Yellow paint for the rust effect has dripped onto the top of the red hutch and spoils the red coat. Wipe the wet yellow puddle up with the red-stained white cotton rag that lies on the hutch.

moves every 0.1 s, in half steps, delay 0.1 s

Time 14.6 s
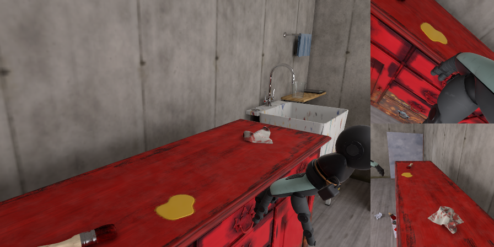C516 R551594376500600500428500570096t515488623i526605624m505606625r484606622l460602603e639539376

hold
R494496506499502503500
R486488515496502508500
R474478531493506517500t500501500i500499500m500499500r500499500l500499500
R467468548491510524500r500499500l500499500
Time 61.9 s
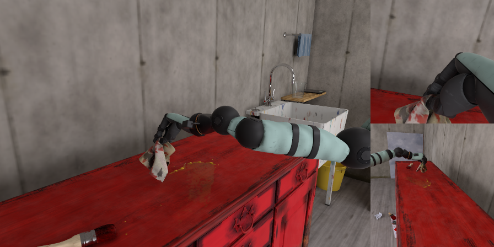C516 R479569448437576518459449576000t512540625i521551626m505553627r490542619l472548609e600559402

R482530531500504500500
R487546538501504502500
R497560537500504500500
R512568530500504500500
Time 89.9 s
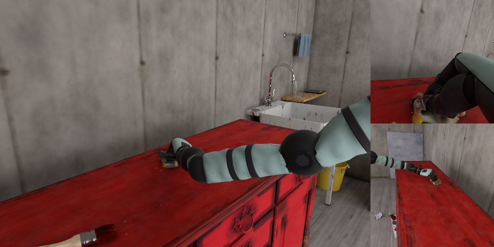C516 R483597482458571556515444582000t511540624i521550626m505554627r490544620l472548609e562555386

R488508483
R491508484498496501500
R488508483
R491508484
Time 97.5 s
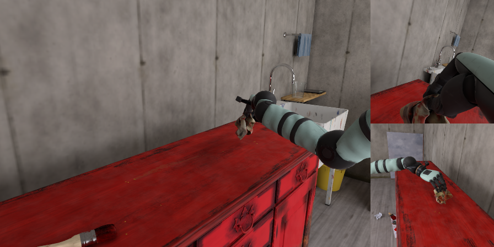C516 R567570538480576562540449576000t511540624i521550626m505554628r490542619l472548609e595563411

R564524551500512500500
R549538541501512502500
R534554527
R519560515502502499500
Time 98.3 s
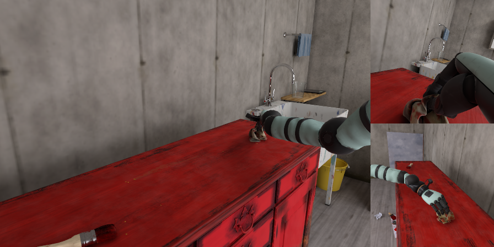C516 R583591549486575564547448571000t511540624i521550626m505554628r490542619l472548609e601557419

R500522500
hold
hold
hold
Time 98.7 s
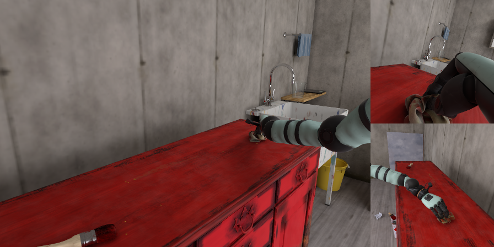C516 R583595550486575564547448571000t511540624i521550626m505554628r490542619l472548609e600556420

Rt509536481i498481491m500488493r500505502l499505501
R500498500t505506497i501506501m500510499r498524505l496519503
R500496500t504471501i503533501m500526499r496540504l493535501
Rt504460501i504539500m500536499r497538501l493534498
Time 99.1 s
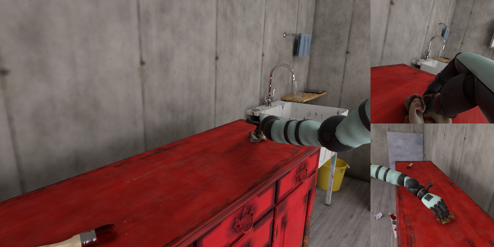C516 R583594549486575564547448571000t512542623i521554626m505559627r488556623l469560612e600556420

R500498500t502459500i503533498m500528498
R500496500t500480499m500514498r499512498l498511497
Rt499489498r499507499
R499500498t499493499i500501500
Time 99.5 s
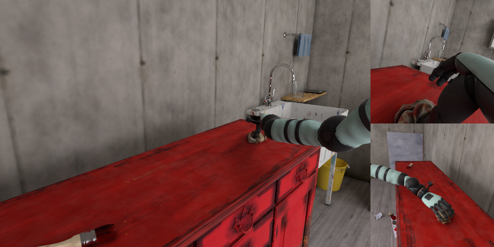C516 R583593550486575564547448571072t516504625i525591625m505592625r486588622l463590608e600556420

R499488498t499493498
R499472498t499494499
R499462498t499498500
R501460496497500499500t500503501
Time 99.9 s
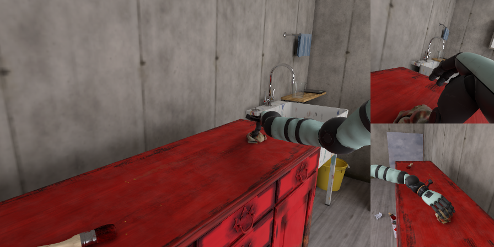C516 R583589549486575564547448571079t515497623i525592625m505592625r485591622l463591608e600557419

R501460491t500504501
R504456486
R506452473t500502500
R509446462
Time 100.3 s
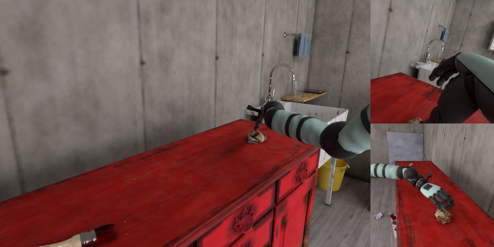C516 R584580547486576563547449572076t515501624i525592625m505592625r485591622l463591608e601559417

R509446457498500501500
R509450457
R508458466
R507470475
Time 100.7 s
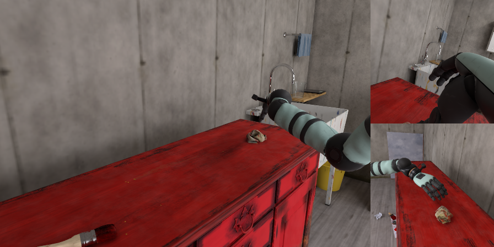C516 R585568537486577563547449572075t515502624i525592625m505592625r485592622l463591608e601565412

R503486489
hold
R500498500
hold
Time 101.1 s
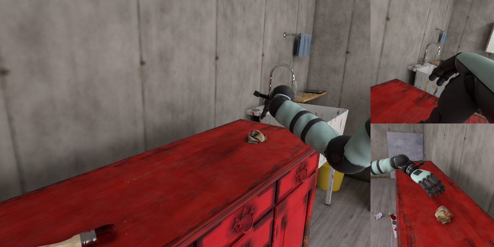C516 R586565535486577563547450572075t515502624i525592625m505592625r485592622l463591608e601566410

R500500500
hold
hold
hold
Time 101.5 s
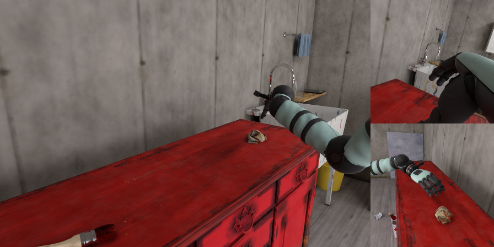C516 R586565535486577563547450572075t515502624i525592625m505592625r485592622l463591608e601566410

hold
hold
hold
hold
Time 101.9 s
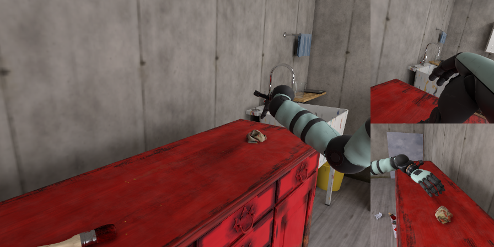C516 R586565535486577563547449572075t515502624i525592625m505592625r485592622l463591608e601566410

hold
hold
hold
hold
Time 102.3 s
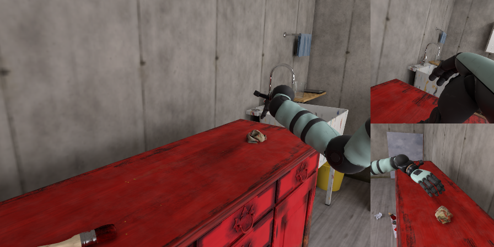C516 R586565535486577563547449572075t515502624i525592625m505592625r485592622l463591608e601566410

hold
hold
hold
hold
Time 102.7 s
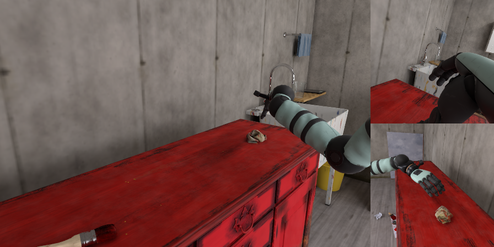C516 R586565535486577563547449572075t515502624i525592625m505592625r485592622l463591608e601566410

done
